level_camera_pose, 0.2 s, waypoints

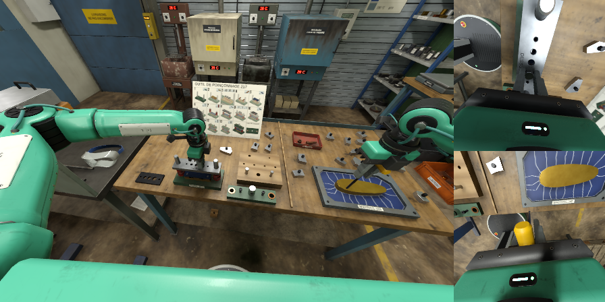R 430 395 281, -1 100 0, 100 1 -5, 19. L -108 494 405, 0 100 -1, 15 1 99, 19. Base. Head 3 46. Camera 610, 0 72 70, 100 0 0
R608599320499600500600501495019 L473623351500600499515501599019 B500500500 E500500

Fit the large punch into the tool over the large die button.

R608599320499600500600501495011 L473624351500600499515501599034
